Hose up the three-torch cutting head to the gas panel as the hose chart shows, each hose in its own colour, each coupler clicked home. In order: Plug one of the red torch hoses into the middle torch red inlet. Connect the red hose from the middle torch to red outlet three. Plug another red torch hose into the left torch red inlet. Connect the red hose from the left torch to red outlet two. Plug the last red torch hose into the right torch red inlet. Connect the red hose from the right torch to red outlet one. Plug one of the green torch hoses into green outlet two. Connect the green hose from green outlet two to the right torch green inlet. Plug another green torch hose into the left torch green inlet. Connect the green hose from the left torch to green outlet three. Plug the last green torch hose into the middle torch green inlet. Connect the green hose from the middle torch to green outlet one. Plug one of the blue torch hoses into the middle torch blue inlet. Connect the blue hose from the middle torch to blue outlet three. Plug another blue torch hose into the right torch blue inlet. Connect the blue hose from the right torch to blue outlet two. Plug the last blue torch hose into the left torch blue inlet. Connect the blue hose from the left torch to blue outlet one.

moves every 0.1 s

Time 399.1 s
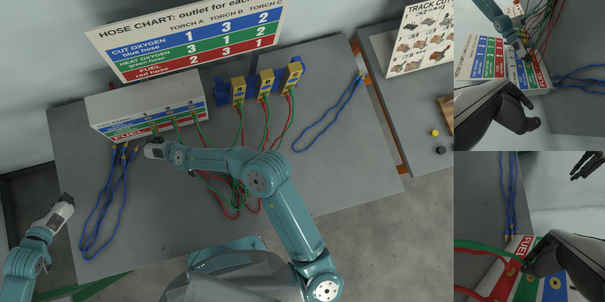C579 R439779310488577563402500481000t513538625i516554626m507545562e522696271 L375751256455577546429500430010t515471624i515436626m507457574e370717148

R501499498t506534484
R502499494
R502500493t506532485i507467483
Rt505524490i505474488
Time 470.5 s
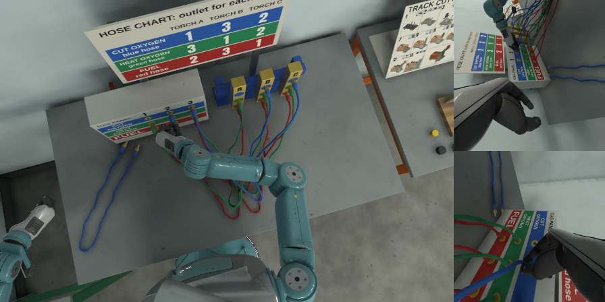C579 R455765317506569572401496512000t513537624i516557626m506545568e544750272 L361751253455577546428500430010t515471624i516435625m506456574e355718145

Rt502490499i498513499
Rt503491500i499509499
Rt502495500i500502499m500500502
Rt500500501i500498500
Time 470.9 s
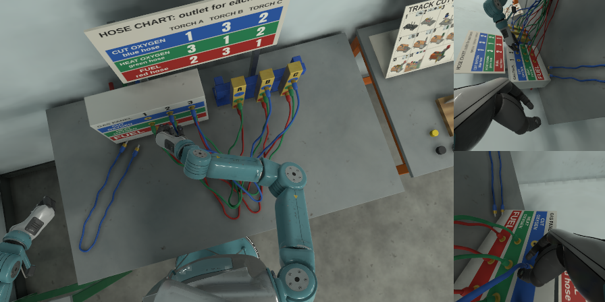C579 R455765317506569572401496512013t516527624i515566625m506544574e544750272 L361751253455576546428500430010t515471624i516435625m506456574e355718145

hold
R499497497 L502502502500502500500
R499492492 L506505505501506500500
R506486487 L513511512501512500500
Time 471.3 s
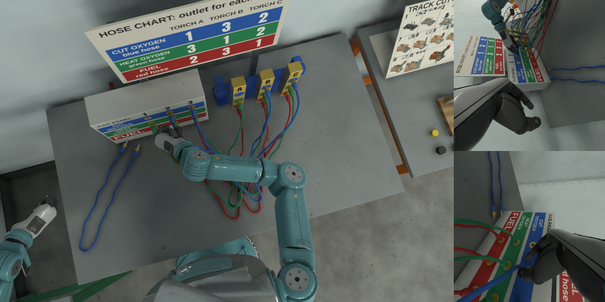C579 R455763315505569572401496512010t515529625i515565625m506544574e544750272 L363752255458576549424500435010t515471624i516435625m506456574e355718146

R520481482 L521519520501519500500
R537481483499501500500 L529526528502523500500
R552486489498502500500e546491497 L536531533502524500500
R561492495497502499500 L540534535502524500500
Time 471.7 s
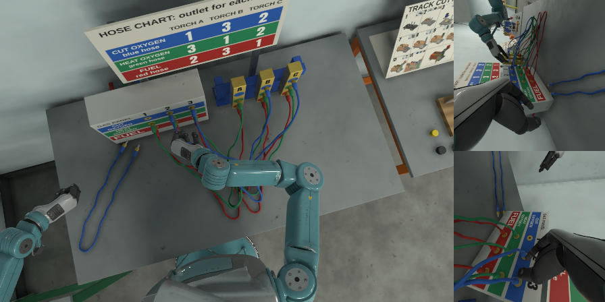C579 R471756309506570571401496513010t515529625i515565625m506544574e556747272 L377763268476575562407501463010t515471624i516435625m506456574e352718159

R565495497497502499500 L541535534502525500500
R566496498498502499500 L540536534502525500500
R565496500498502499500 L539535535503524499500
R565496502497502499500 L538536536503524499500
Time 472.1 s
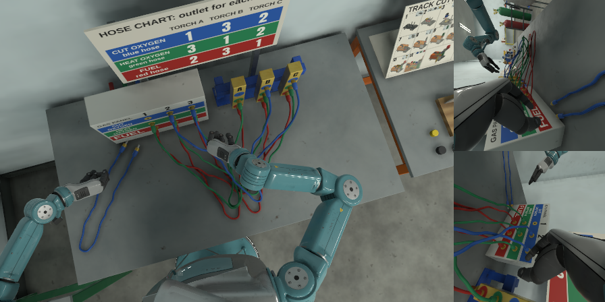C579 R499754308509572569401497516010t515529625i515565625m506544574e582742263 L394779283500573568400503497010t515471624i516435625m506456574e353725182

R565495502497502499500 L537539535502525499500e520528558
R565496501498502500500 L531539531502524499500
R565499500498502500500 L522536524502523500500
R565500500498502499500 L512530515502520500500
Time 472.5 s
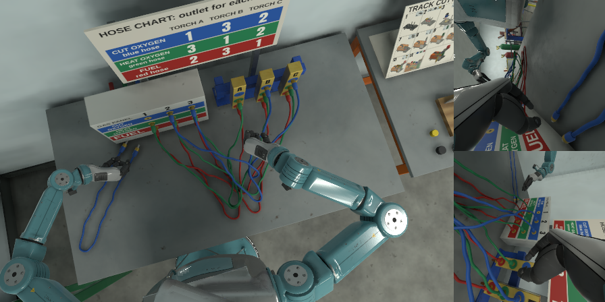C579 R526753308511574566402498518010t515529625i515565625m506544574e605729244 L407794294525571565405504532010t515471624i516435625m506456574e363737204

R566499499497502499500 L503522507501514499500
R562497500 L499513502501507500500
R552496502498502500500 L499506500
R538496503
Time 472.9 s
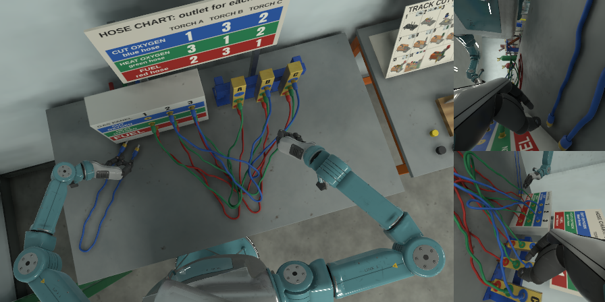C579 R550752309513576564402499521010t515529625i515565625m506544574e615709223 L408799295532570563409504541010t515471624i516435625m506456574e368742211

R524498502498502500500e503490485
R513499501
hold
hold
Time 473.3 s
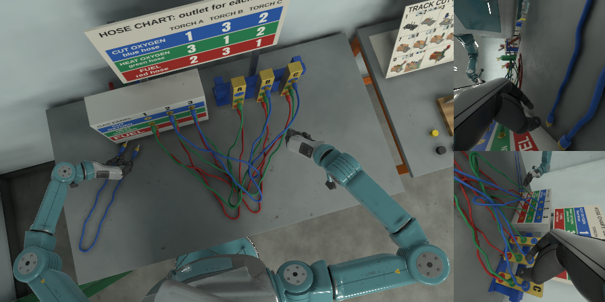C579 R555751309514577563402499522010t515529625i515565625m506544574e616706219 L408799295532571563409504541010t515471624i516435625m506456574e368742211

hold
hold
hold
L500499500
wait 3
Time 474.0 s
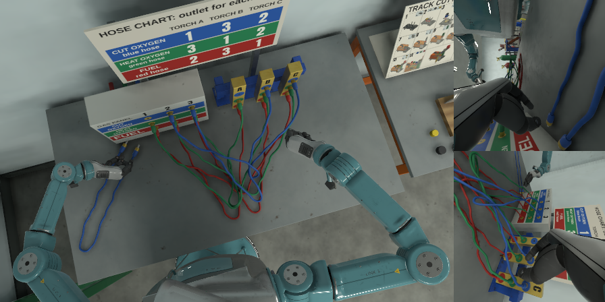C579 R555751309514577563402500522010t515529625i515565625m506544574e616706220 L408799295531571563409504541010t515471624i516435625m506456574e368742211

L503509503
L506518505e512516507
L506525505
L503526504
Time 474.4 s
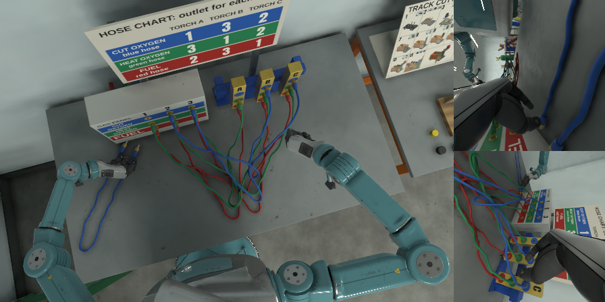C579 R555751309514577563402500522010t515529625i515565625m506544574e616706220 L409806297532571563409504541010t515471624i516435625m506456574e372747213

L501521503
L500513502
hold
hold
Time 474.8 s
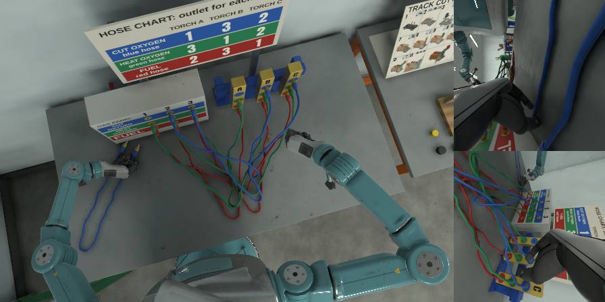C579 R555751309514577563402500522010t515529625i515565625m506544574e616706220 L410811298532571563409504541010t515471624i516435625m506456574e376750215

Lt500499500i500501500
Lt500496500i500504500
hold
Lt500496500i500504500
Lt500497500i500504500
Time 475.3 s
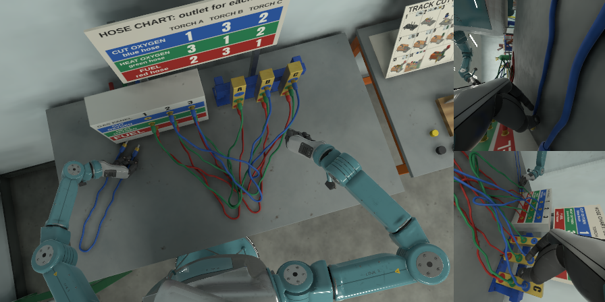C579 R555751309514577563402500522010t515529625i515565625m506544574e616706220 L409811298531571563409504541004t515467624i516439625m506456574e376750215

Lt500497500i500504500
Lt500497500i500504500
Lt500496500i500504500
Li501504500
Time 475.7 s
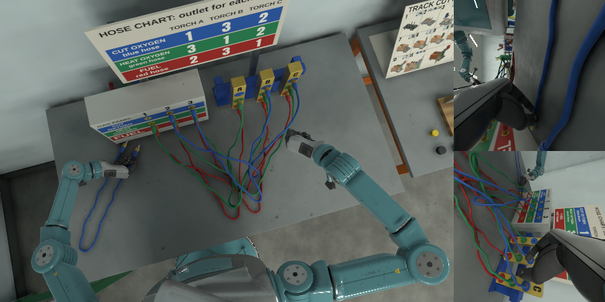C579 R555751309514577563402500522010t515529625i515565625m506544574e616706220 L409811298531571563409504541000t515464624i516443626m506456574e376750215

Lt500496500i501505500
Lt500495500i501505500
Lt500494500i501506500
Lt500493499i501507498
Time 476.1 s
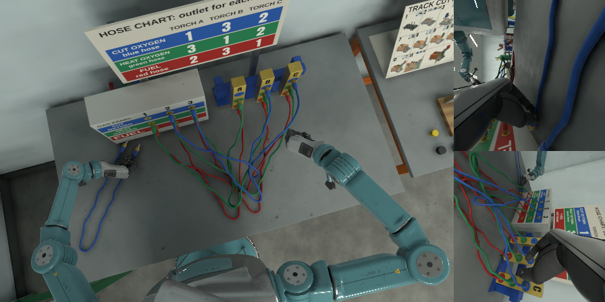C579 R555751309514577563402500522010t515529625i515565625m506544574e616706220 L409811298531571564409504541000t515464626i517446626m506456574e376750215

R500500500 Lt500490497i501509497
Lt501477492i503520492m500500497
Lt503465485i506530485
Lt504462482i507533482m500500497
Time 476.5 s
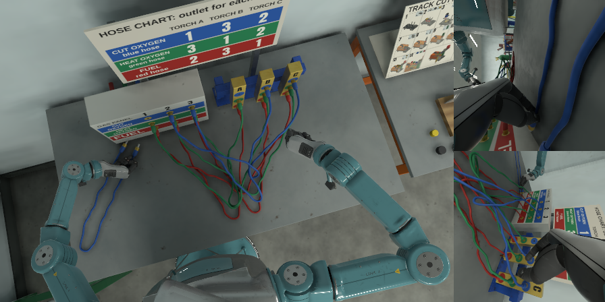C579 R555751309514577563402499522010t515529625i515565625m506544574e616706219 L409811298531571564409504541000t515464626i517447626m506456572e376750215

Lm500500497
Lm500500497
L501501500m500500497
Lm500500497
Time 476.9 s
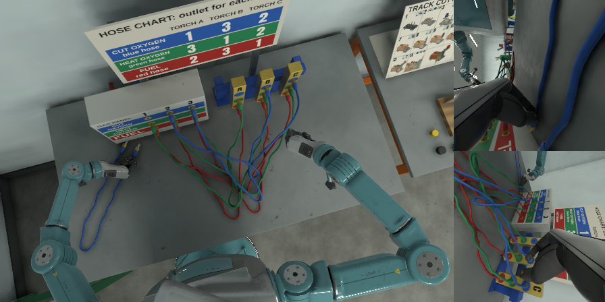C579 R555751309514577563402500522010t515529625i515565625m506544574e616706219 L410811297531571564409504541000t515464626i516447626m506456568e376750214

L500497500m500500497
L500492500m500500497
L501480498499498500500m500500497
L503469493499497500500m500500497
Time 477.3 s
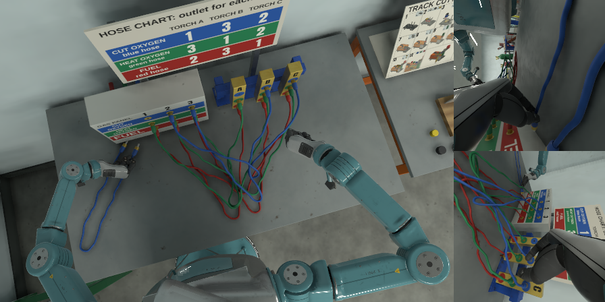C579 R555751309514577563402500522010t515529625i515565625m506544574e616706219 L410805297530571563408504539000t515464626i516447626m506456565e373748213

L508460490500495500500m500499498
L514455490500494500500
L518453491499494501500m500499499
L520453491499494501500e485473490
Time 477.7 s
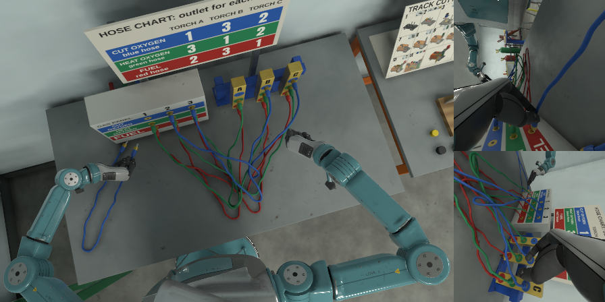C579 R555751309514577563402499522010t515529625i515565625m506544574e616706219 L416787293523572565405503531000t515464626i516447626m506455563e364740205

L522453491499494500500e488472493
L523454491499494500500e491472496
L526455492499494501500
L529457494499494501500
